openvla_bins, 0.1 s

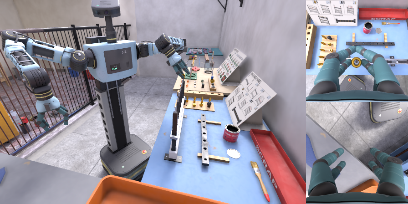R -447 99 684, 3 88 47, 85 -28 45, 59, tips 19 -38 131, 19 37 131, -19 37 131, -19 -37 131. L 189 -165 869, 62 76 22, -26 46 -85, 0, tips 19 3 131, 19 -8 131, -19 -20 131, -19 17 131. Base. Camera 618, -3 -88 -47

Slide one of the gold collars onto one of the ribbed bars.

128 128 128 128 128 128 135 128 128 128 128 128 128 128 128 128 128 128 128 129 133 130 131 128 127 0 128 128 128 128 128 128 128 128 128 128 128 128 128 128 128
